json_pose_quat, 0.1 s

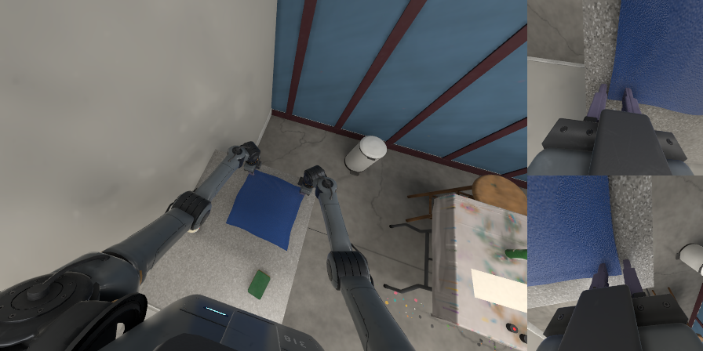R 528 -109 165, 0 0 -100, 99 -11 0, 30. L 559 180 165, 0 0 -100, -99 10 0, 31. Base. Head 17 69. Camera 214 16 1054, 35 10 -93, 29 -96 0
{"right": {"position": [0.528, -0.109, 0.165], "rotation": [0.000, 0.743, 0.669, -0.001], "gripper": 0.030}, "left": {"position": [0.559, 0.180, 0.165], "rotation": [0.000, -0.670, 0.742, 0.001], "gripper": 0.031}, "base": [0.000, 0.000, 0.000], "head": [0.293, 1.200]}

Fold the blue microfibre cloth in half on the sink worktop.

{"right": {"position": [0.527, -0.109, 0.163], "rotation": [0.000, 0.743, 0.669, 0.000]}, "left": {"position": [0.558, 0.180, 0.163], "rotation": [0.000, -0.669, 0.743, 0.001], "gripper": 0.030}}
